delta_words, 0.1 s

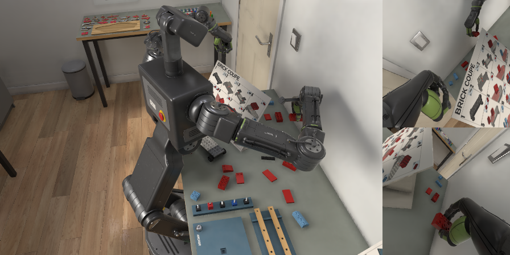R 435 876 1007, 13 99 0, 3 -1 100, 25, tips 14 26 124, 20 66 125, 6 66 125, -10 43 56, -22 41 51. L 129 737 1357, 0 100 0, -99 1 15, 0, tips 17 -42 106, 20 -51 108, 7 -45 64, -10 -42 57, -21 -42 52. Base. Camera 1061, -3 68 74, 100 5 0

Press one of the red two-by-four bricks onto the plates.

R left 6 up 47 near 29 cw 5 tipleft 3 close 15t505544479i500475491m500479490r500500500l500500500 L right 0 tipaway 0t504480485i504519485m500500500r500500500l500500500 B500500500
